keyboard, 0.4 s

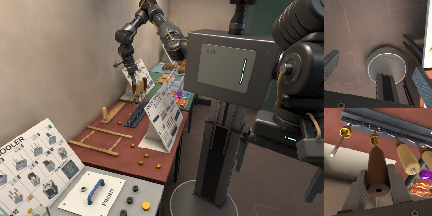R -168 457 1199, 20 98 5, -25 0 97, 29. L 215 281 260, 0 100 0, -83 0 56, 110. Camera 747, 2 47 88, 100 -3 0

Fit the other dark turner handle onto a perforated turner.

R> f46 x29
